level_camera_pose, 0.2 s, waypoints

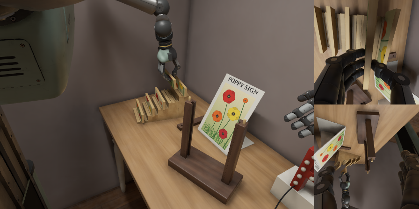R 351 269 414, -50 79 36, -58 0 -82, 126, tips 0 -75 145, 23 74 147, 0 74 147, -23 74 147. L 65 410 930, 17 99 4, 95 -17 28, 7, tips 0 15 144, 23 -11 147, 0 -10 147, -23 -10 147. Base. Camera 1399, 0 53 85, 100 0 0
R588567354450579536442500418126t500500500i500500500m500500500r500500500 L516602483517599504595483528007t500500500i500500500m500500500r500500500 B500500500

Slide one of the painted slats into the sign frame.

L517594479517599504595483525000t500488495i500506498m500507497r500507497
